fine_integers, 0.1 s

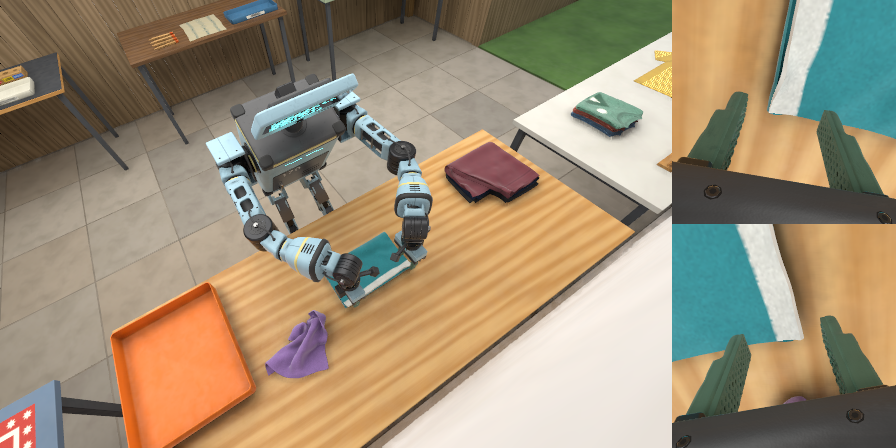R 675 -124 874, 0 0 -100, 100 0 0, 54. L 671 120 874, -1 0 -100, -100 0 1, 54. Base. Camera 1020 -300 1874, -52 24 -82, 52 85 -8
67454,-12367,87388,-22186,-22217,6,5424,67109,12045,87431,22190,-22190,-60,5395,0,0,0

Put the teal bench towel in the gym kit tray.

67177,-12031,86219,-21904,-21935,609,5724,66951,11774,86259,21909,-21907,-662,5894,11,-1,0
